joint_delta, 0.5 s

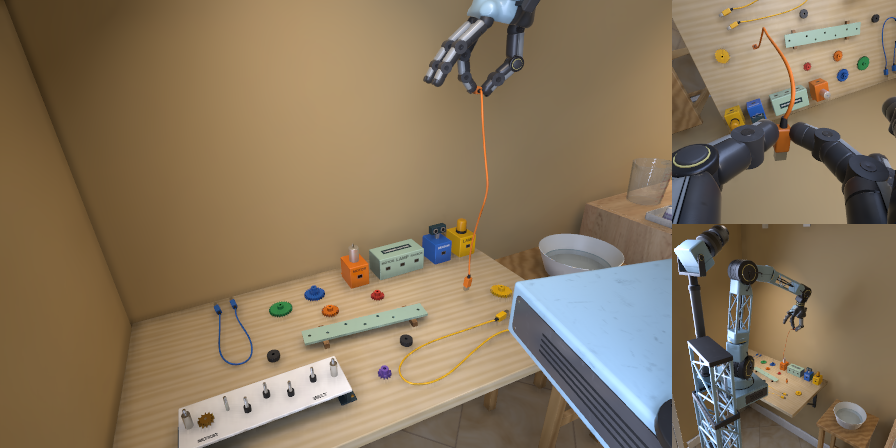R joints -32 2 -29 111 16 65 -89, 567 98 512, 2 23 -97, 8 97 24, 9, tips 0 -17 175, 30 95 176, 0 15 177, -30 95 176. Torso joints 587. Camera -198 491 610, 90 -9 -43, -14 -99 -7

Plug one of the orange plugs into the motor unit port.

R471539444492529498411491t500525489i500500500m500465481r500500500
